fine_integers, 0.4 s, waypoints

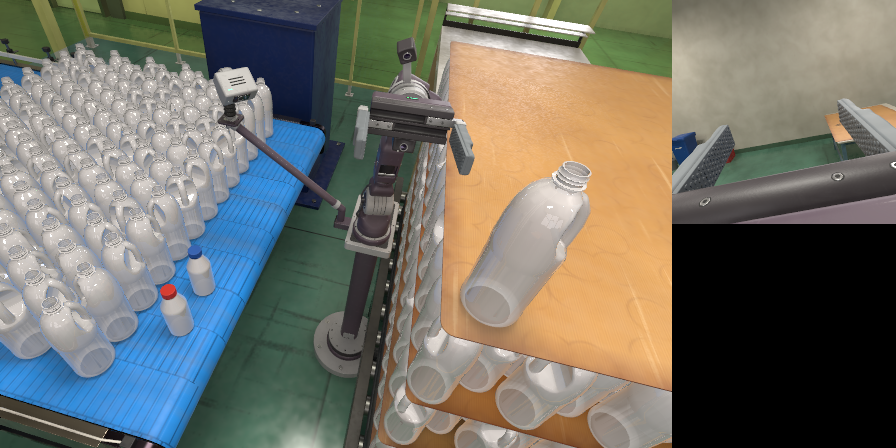R 620 33 1626, 98 9 15, 10 -100 0, 110. Camera 998 10 1862, -71 -10 -70, -23 97 9
61986,3293,162644,-20029,-955,-23235,10995

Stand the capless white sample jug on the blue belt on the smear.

58497,12811,165556,-18290,-2744,-22445,10995
